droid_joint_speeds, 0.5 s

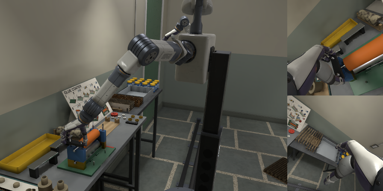R joints 2 70 52 131 87 -112 26, 340 -422 515, 0 0 -100, 100 0 0, 96, tips 15 -12 123, 21 106 124, 4 106 125, -13 107 122, -28 104 102. L joints -41 103 -14 83 27 7 81, 428 629 150, 2 0 -100, -99 -10 -2, 81, tips 15 0 125, 21 -96 125, 4 -96 125, -13 -90 122, -27 -91 108. Torso joints 901. Base. Camera -241 1412 701, 37 -88 -30, -91 -40 4

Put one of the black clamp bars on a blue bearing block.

[0.00, 0.00, 0.00, 0.00, 0.00, 0.00, 0.00, 0.00, 0.000, 0.000, 0.000, 0.000, 0.000, 0.000, 0.000, 0.000, 0.000, 0.000, 0.000, 0.000, 0.000, 0.000, 0.000, -0.22, -0.04, 0.23, -0.05, -0.02, -0.01, -0.01, 0.30, 0.000, 0.000, 0.000, 0.000, 0.000, 0.000, 0.000, 0.000, 0.000, 0.000, 0.000, 0.000, 0.000, 0.000, 0.000, 0.000, 0.000, 0.000, 0.000]
